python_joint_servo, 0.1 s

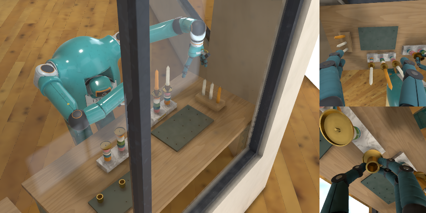R joints 88 26 -64 106 84 -99 -51, 355 36 181, 0 0 -100, -83 55 0, 20, tips 0 -20 145, 12 19 146, -12 14 146. L joints 94 81 -52 89 -76 115 -56, 445 367 394, 0 0 -100, 0 -100 0, 126, tips 0 75 145, 12 -74 147, -12 -74 147. Torso joints 479. Base. Camera 1395 -740 1432, -55 50 -67, 67 74 1
right.servo_j([1.542, 0.460, -1.115, 1.845, 1.471, -1.731, -0.891])
right.gripper.move(0.020)
right.move_thumb(0.000, -0.020, 0.145)
right.move_index(0.012, 0.019, 0.146)
right.move_middle(-0.012, 0.014, 0.146)
left.servo_j([1.637, 1.412, -0.905, 1.551, -1.332, 2.009, -0.969])
left.gripper.move(0.126)
left.move_thumb(0.000, 0.075, 0.145)
left.move_index(0.012, -0.074, 0.147)
left.move_middle(-0.012, -0.074, 0.147)
torso.move(0.479)
base.move(0.000, 0.000, 0.000)

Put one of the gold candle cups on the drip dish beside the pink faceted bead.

right.servo_j([1.529, 0.456, -1.104, 1.847, 1.461, -1.745, -0.543])
right.gripper.move(0.006)
right.move_thumb(0.000, -0.013, 0.143)
right.move_index(0.012, 0.013, 0.144)
right.move_middle(-0.012, 0.010, 0.144)
left.servo_j([1.637, 1.413, -0.904, 1.553, -1.331, 2.009, -0.968])
